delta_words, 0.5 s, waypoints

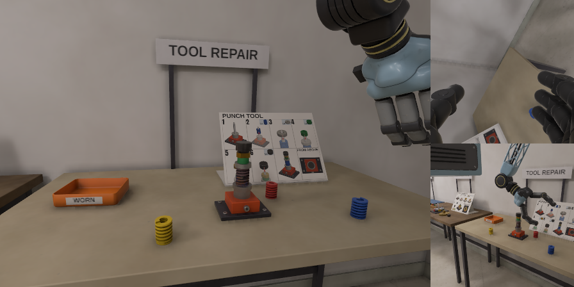R 405 9 432, 74 59 31, -41 77 -49, 106, tips 0 -70 176, 30 60 178, 0 60 178, -30 60 178. Camera 1124, 0 18 98, 100 -1 0

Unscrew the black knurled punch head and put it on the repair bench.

R left 62 down 9 away 32 tipaway 37 cw 37 tipleft 16 close 31t500518499i500484500m500484500r500484500
